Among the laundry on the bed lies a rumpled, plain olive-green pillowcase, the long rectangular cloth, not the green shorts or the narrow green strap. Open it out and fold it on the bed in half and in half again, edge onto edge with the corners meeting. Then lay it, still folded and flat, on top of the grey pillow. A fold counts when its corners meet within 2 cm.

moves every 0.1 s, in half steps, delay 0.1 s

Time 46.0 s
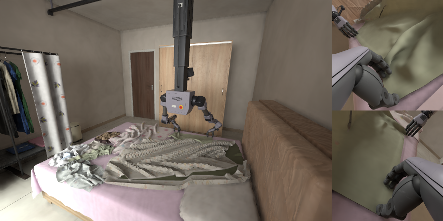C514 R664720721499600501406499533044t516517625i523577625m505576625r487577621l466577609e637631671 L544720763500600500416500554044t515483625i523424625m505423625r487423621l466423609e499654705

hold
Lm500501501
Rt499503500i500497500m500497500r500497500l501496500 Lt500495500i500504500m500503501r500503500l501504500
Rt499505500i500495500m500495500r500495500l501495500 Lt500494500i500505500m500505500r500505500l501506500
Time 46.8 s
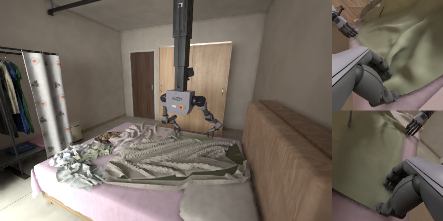C514 R665720721500600500406500533036t516520625i523571625m505571625r487571621l467570609e638630673 L544720762500600501416500554031t515476625i522431626m505430626r487429621l467431609e499654705

Rt499507500i499494500m500495500r500496500l501495500 Lt500494500i499506500m500506500r500504500l501504500
Rt499502499i499494500m500495500r500496500l501495500 Lt500494500i499506500m500506500r500504500l501504500
Ri499494500m500495500r500496500l501496500 Lt500494500i499506500m500506500r500504500l501504500
Ri499494500m500495500r500496500l501496500 Lt500493499i499506499m500506499r500504500l501504500
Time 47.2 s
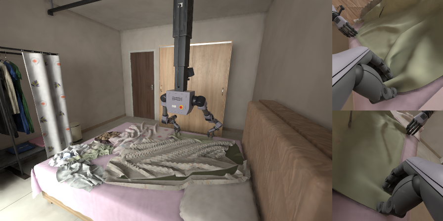C514 R665720721500600500406500533029t516521625i522565626m505566625r488566621l469563609e638630672 L544720763500600501416500554017t515470625i522438626m505437626r488434621l468436609e499654705

Ri499493500m500495500r500496500l501496500 Lt500493499i499506499m500506499r500504500l501504500
Ri499493500m500495500r500496500l501495500 Lt500494500i499506500m500506500r500504500l501504500
Ri499492499m500494500r500496500l501495500 Lt500495500m500505500r500504500l501504500
R502502496i500497499m500494500r500496500l501495500 Lt500494500i499505500m500505500r500504500l501504500
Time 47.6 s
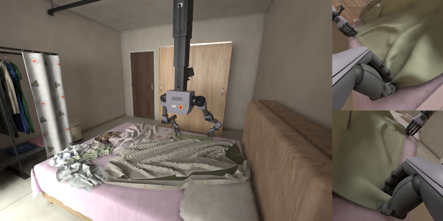C514 R664720721499600501406499533023t515522624i522560627m505560626r488560621l470558609e638630672 L544720763500600501416499554005t515464625i521444626m505443626r488440621l470442609e499654705

Rm500494500r500496500l501495500 L501500498t500493499i499507499m500506499r500504500l501505500
R502500496m500494499r500496500l501495500 L501498498t501491499i499507498m500507499r500505500l501505500
R502500496m500494499r500495500l501495500 Lt501496499i499507498m500507499r500505500l501505500
R502498496m500494500r500495500l501496500 L500498500t501494499i500504499r500505500l501505500
